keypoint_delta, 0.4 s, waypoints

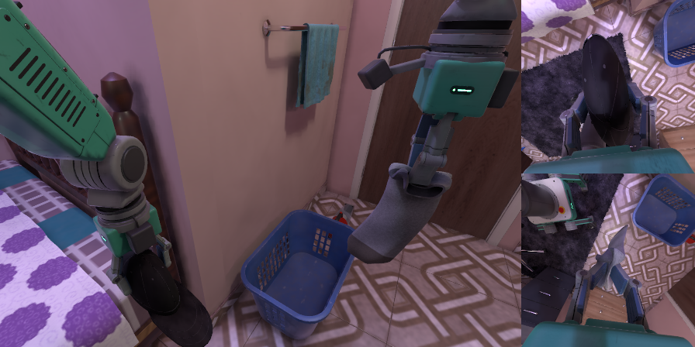R 202 159 275, 0 100 -1, 34 1 94, 7. L -201 366 286, 0 100 0, 65 0 76, 58. Base. Head 0 30. Camera 1146, 0 50 86, 100 0 0

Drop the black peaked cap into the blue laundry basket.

R499500500501499504498499496 L499500500495499493506500506 B534431450
